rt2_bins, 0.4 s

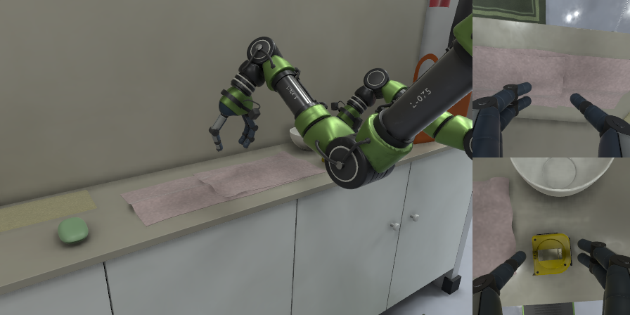R 670 -102 57, 34 0 -94, 0 -100 0, 77, tips 0 -47 146, 12 47 147, -12 47 147. L 658 310 147, 21 0 -98, 0 100 0, 57, tips 0 37 145, 12 -37 146, -12 -37 146. Camera -109 766 436, 80 -49 -35, -53 -85 -1

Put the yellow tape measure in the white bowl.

0 128 128 113 128 128 128 132 128 138 128 128 118 128 128 118 128 128 128 128 128 128 128 129 128 132 129 128 125 128 128 125 128
